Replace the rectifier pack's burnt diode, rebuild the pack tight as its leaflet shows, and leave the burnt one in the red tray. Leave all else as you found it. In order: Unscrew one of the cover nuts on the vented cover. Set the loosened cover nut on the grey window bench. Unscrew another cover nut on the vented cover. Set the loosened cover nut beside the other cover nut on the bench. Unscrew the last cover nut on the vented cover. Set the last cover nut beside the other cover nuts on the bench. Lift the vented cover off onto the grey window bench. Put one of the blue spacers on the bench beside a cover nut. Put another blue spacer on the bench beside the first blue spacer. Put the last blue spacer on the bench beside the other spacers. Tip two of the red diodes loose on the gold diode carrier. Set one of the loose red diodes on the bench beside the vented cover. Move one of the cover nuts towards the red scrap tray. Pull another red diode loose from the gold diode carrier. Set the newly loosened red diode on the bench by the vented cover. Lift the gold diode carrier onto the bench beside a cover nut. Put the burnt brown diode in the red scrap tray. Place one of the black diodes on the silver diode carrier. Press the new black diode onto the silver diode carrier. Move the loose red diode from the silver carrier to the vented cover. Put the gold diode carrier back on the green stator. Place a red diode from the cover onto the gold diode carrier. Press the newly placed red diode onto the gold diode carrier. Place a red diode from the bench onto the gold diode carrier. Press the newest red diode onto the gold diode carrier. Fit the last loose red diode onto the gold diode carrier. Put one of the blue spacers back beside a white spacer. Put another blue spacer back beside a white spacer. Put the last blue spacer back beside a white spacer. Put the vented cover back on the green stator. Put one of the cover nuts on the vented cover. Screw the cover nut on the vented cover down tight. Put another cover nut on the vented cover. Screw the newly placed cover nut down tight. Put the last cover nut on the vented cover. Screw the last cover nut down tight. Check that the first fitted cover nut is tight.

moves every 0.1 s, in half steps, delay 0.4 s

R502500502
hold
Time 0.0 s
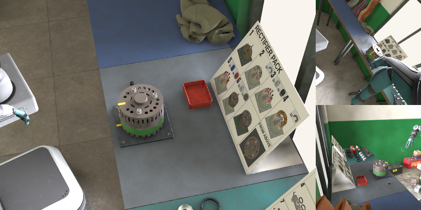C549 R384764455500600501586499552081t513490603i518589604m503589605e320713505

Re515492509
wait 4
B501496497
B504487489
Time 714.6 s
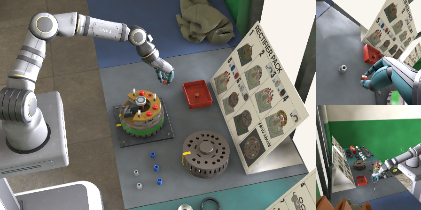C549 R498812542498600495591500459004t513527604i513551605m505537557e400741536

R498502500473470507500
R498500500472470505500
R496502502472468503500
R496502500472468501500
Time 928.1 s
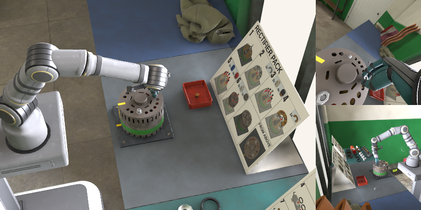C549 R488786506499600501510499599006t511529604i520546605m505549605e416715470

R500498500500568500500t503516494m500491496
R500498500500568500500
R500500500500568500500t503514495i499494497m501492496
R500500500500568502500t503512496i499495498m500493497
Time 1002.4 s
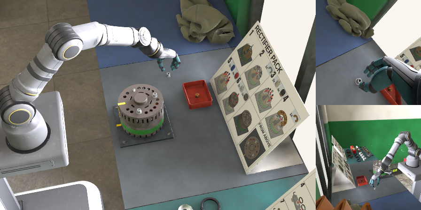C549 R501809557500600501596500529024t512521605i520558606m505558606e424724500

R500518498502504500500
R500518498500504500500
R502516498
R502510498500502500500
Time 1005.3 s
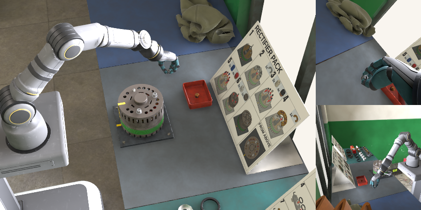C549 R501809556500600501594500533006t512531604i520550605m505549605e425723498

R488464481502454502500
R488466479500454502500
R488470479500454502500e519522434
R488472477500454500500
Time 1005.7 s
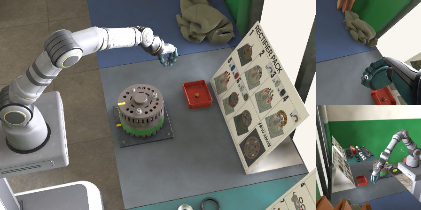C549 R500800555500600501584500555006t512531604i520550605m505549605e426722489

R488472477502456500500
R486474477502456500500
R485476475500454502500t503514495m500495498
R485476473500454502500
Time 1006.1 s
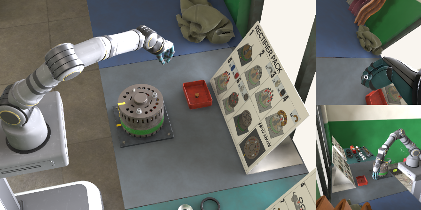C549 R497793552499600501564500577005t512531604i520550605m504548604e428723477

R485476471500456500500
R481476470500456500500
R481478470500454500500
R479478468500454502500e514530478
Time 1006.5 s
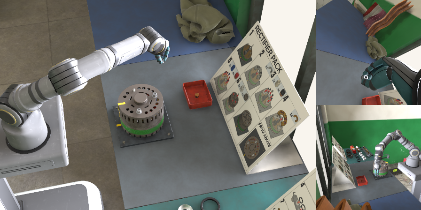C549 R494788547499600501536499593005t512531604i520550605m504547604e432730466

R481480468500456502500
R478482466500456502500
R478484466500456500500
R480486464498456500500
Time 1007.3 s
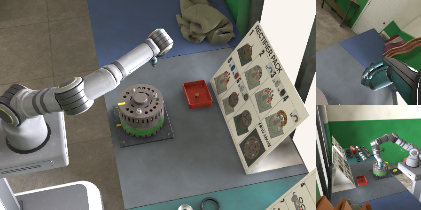C549 R486781537499600501483499599005t512531604i520550605m505547604e435737459

R476500466500456500500
R476500462498456500500
R476500460498454500500t501513495i499490496m500496498
R476500460500456500500
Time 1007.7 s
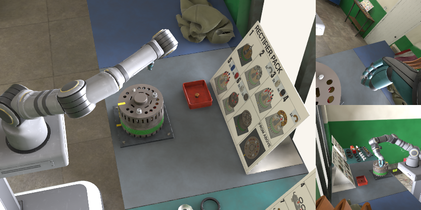C549 R482779530499600500456499590005t512531604i520550605m505547604e436740459

R476500460500456502500
R476502462498456502500e504512496
R478502466498454500500
R481504470500454500500
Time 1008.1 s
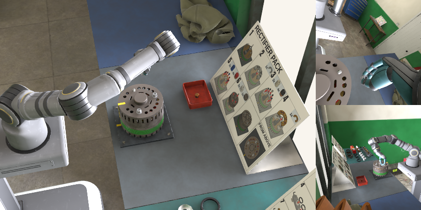C549 R477779523499600500429500571005t512531604i520549605m505547604e437741458

R483504474500456500500
R486506479500456500500t504514495
R491508487498456500500e502486522
R495512492498456500500e499476530
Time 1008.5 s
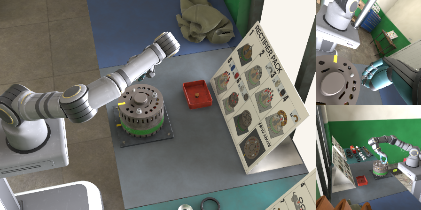C549 R473779516499600499414499551005t511531604i521549605m505547604e437743457

R498514498498464500500
R498514500500476500500e500488520
R500508500500488500500
hold
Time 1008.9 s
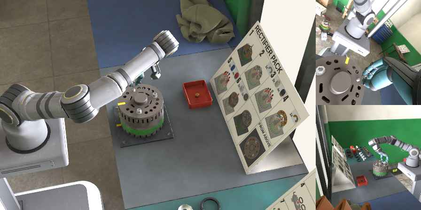C549 R470781512499600499402499521005t512531604i521549605m505547604e438741460

R500500498500498500500
hold
hold
R500502500
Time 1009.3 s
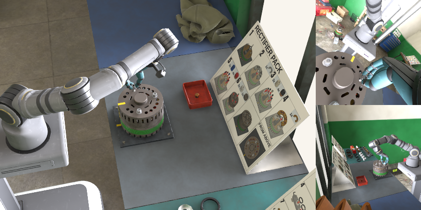C549 R470783512499600499400499507005t512531604i521549605m505547604e438740463

R500504502e498492504
R500506502
R500506500e495488507
R500506498t504514495i497490496m500496499
R500504500
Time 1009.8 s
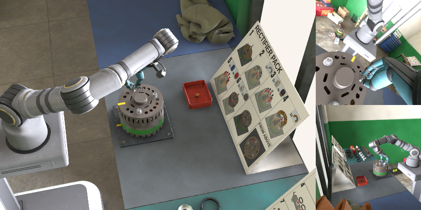C549 R470783512499600499400499506005t512531604i521549605m505547604e438740463

R500504500
R500504498
R500504498
Rm501498499
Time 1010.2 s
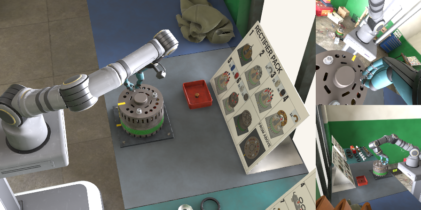C549 R470784512499600499400499506005t512531604i521549605m505547604e437738463

hold
hold
R500500498500512500500
R500500498500528500500t504513495i498491497m500499500
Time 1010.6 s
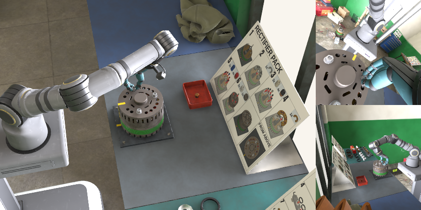C549 R470785512499600499400499506005t512530604i520549605m505546604e437738463

R500500498500546500500
R500502498500560500500
R500502498500568500500
R500502498500570500500
R500502498500570500500
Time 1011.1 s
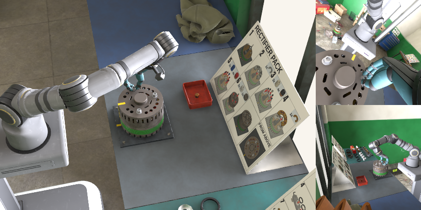C549 R470785512499600499401499513005t512530604i520549605m506547604e436738462

R500500498500570500500
R500500498500570502500
R500502498500570502500
R498502498500570500500
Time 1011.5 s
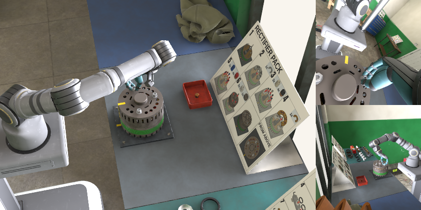C549 R470785512499600499417500555005t512530604i520548605m505546604e430733454

R498502498500572500500e439464478
R498502498500572500500
R498502498500570502500
R498502498500570500500
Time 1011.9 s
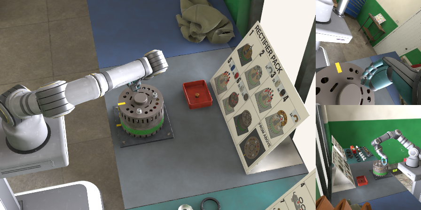C549 R471785512499600500444499583005t512530604i520548605m505546604e423729450

R498502498500570500500
R498502498500570500500
R496502500500570502500
R496502500500570502500
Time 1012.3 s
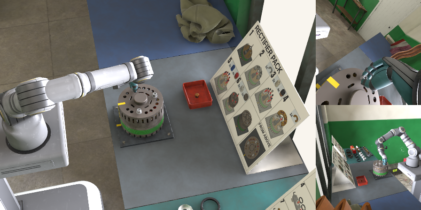C549 R471785512499600500486500599005t512530604i520548605m505546604e412722447

R496500500500570502500
R496502500500570500500
R498502500500570500500
R498504500500570500500
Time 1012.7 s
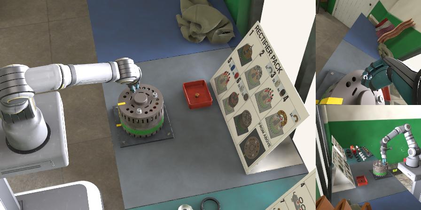C549 R471785512499600501530499596005t512530604i520549605m505547604e400714452

R498504500500570502500
R496504502500570502500e468488543
R496504502500570502500
R496504502500570502500
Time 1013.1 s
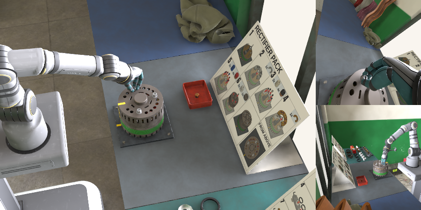C549 R472785511500600501572499569005t512530604i520549605m506547605e386706465

R496504502500572502500t505514495i498490496
R498504502500572500500
R498504502500572498500t505514495
R498504504500570500500i498489496
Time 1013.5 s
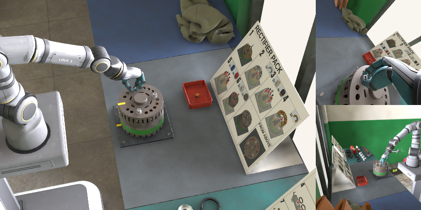C549 R471785511500600501593500537005t512530604i520549605m506547604e382705471

R500504504500570500500e528500535
R500504504500570500500
R500504504498570500500
R500504504500570500500
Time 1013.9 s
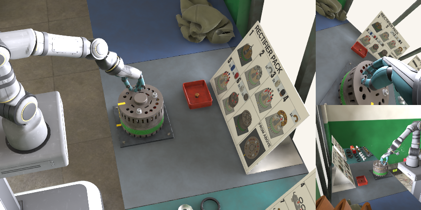C549 R471785510500600502600500492005t512531604i520549605m506547604e383704474

R500504504500570502500e513508587
R500504504500570500500
R500502504500570500500
R502502504500570500500
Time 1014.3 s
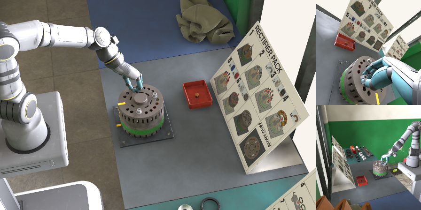C549 R471785510501600501587500450005t512530604i521549605m506547604e388705481

R502504502500570500500
R502504502500570500500t505513496i497490496m499499500
R502504502500570500500t505512496
R502504502500570500500m500500501
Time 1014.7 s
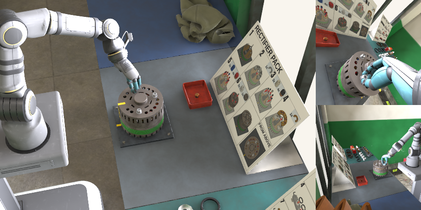C549 R470785510501600500557500418005t513531604i521549605m506547604e390707497

R502504502500570500500i498490496e543540544
R502504502500570500500t504512496
R502504500500570502500
R502504500502570500500m500501501
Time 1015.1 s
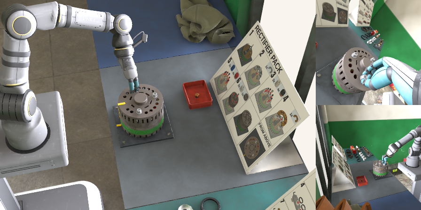C549 R470786510501600500510499400005t513530604i520549605m505547604e395715514

R502504500502570500500t503511497i498491497e548532513
R502504500500558500500
R502504500500544502500i499492497
R502504500500526500500t503510497i499493497m500502501
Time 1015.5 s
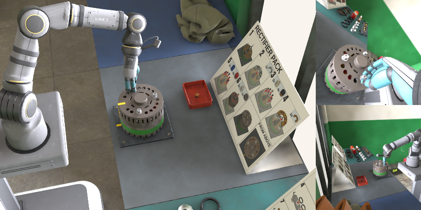C549 R469786511501600499471499404005t513530604i520549605m505546604e402720518

Rt503508498i499494498
Rt503506498i499495498
hold
hold
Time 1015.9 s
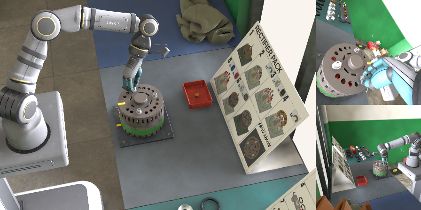C549 R469786511500600499438499422005t513530604i520550605m505546604e409725520

Rt501503499i499497499
Rt500501500i500500501m500500501
Rt500499500i500501500m500501500
Rt500498500i500502500m500502500
Rt500498500i500502499m500504500
Rt501497500i500503500m500505501
Rt500495500i500506500m500510502
Ri500505500
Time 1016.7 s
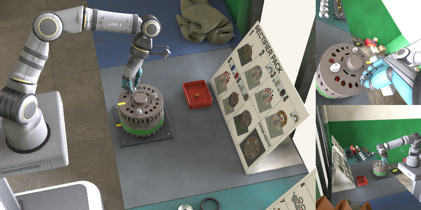C549 R469786511501600499434499425007t513529605i520551606m505546604e410726520

Ri500503500m500505501
Ri499500500
Ri500499500
hold
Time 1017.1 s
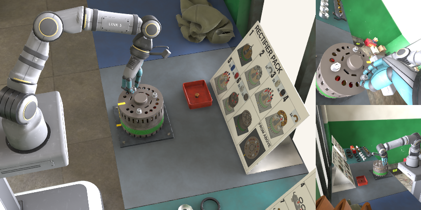C549 R470786511501600499434499425015t513525605i520554605m505552605e410726521

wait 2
R502492496500494500500
R503486494500486500500
R502482496500474500500
R500482498500462502500e477476488
R500488498500432500500
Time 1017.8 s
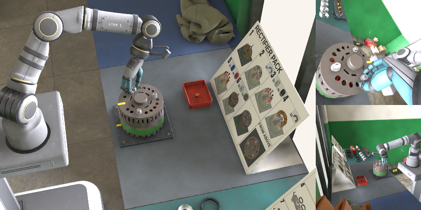C549 R470786511501600499434499425021t513523604i520556605m505557605e410726521

R500494498500404500500
R500498498500386500500e426442449
R500498498500382500500
R500498498500380500500
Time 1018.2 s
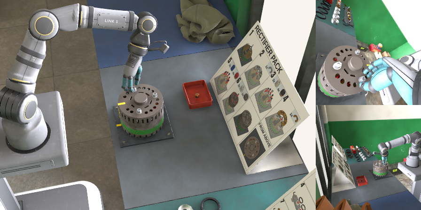C549 R470783510501600499455499410021t513523604i520556605m505557605e405722519

R500500500500380500500e457444376
R500502500500380500500
R502502500502380500500
R500502500502380500500e499492331
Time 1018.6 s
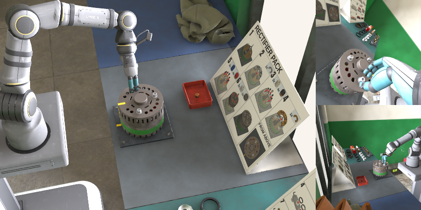C549 R470782510501600500518500402021t513523604i520556605m505557606e395714511

R500500500502382500500
R502498498500382498500
R502498498500382498500
R502498498500382500500
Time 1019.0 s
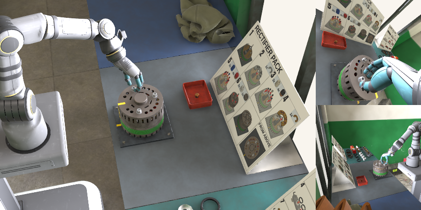C549 R471783510500600501582500442021t513523604i520556605m505557606e389705486

R502500498502382500500
R502500498502380500500
R502502498500380500500
R502502500500380500500
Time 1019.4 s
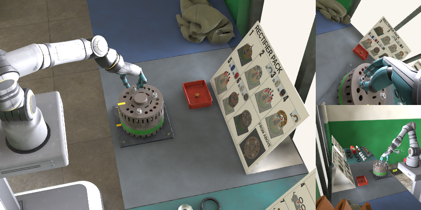C549 R471782511500600501599500515021t513523604i520556605m505557606e390709457

R502502500500380500500
R502502500500380500500
R502502500500380500500e600584532
R502500500500380500500
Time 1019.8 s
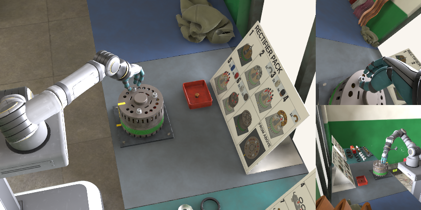C549 R471782511500600501561500579021t513523604i520556605m505557606e402730432

R502498500500380500500
R502498500498380500500e583524584
R502498500498380500500e572502593
R500500500498380500500e552466595
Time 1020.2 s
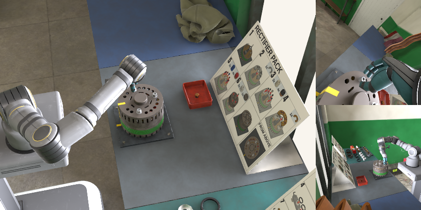C549 R471783512499600501489499599021t513523604i520556605m505557606e420751430

R500498500500384498500e532438593
R500496500500408498500e516440575
R502500500500434498500
R502504498498460498500e505476532
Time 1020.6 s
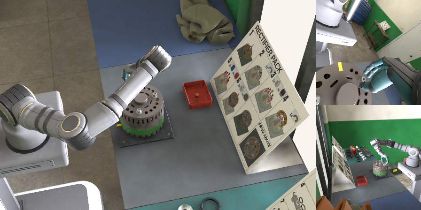C549 R470783512498600500417498556021t513523604i520556605m505557606e437755448

R502510498498476498500
R500508500498488498500e497482510
R500508500
R500504500
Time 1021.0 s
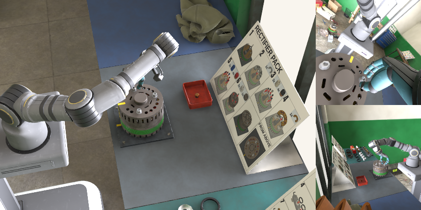C549 R470784511499600500401499513021t513523604i520556605m505557606e440748458

hold
hold
hold
Re496490502
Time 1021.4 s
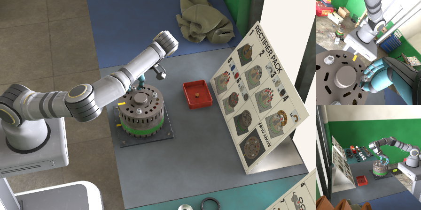C549 R470785511499600499400499505021t513523604i520556605m505557606e440746460

Rt500503500i500497500m500497500
Rt500505500i500495500m500495500
Ri500495500m500494500
Rt500505500i500495500m500494500
Rt500501500i500499500m500499500
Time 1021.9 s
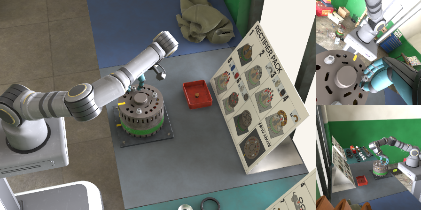C549 R470786511499600499400499506021t513523604i520556605m505557606e440745461

Rt501508498i499496499m500496498
Rt501515494i498493497m500494496
Rt502520492i498490496m500491495
R500498498t502518493
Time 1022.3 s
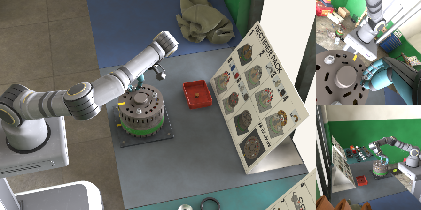C549 R470786511499600499400499506010t513528605i520550605m505550606e439744461

Rm499491496
hold
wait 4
Rt503515494i499494498m501492496
R498496502t503512496i499496499m501493497
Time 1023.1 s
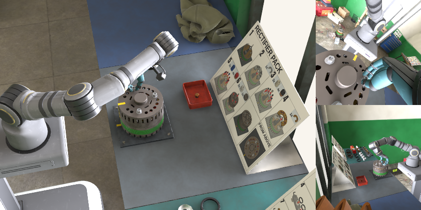C549 R470786511499600499400499506006t512530604i520548605m504549605e439744461

hold
Rt502512496
Rt501513496i498494498
Rt501513495
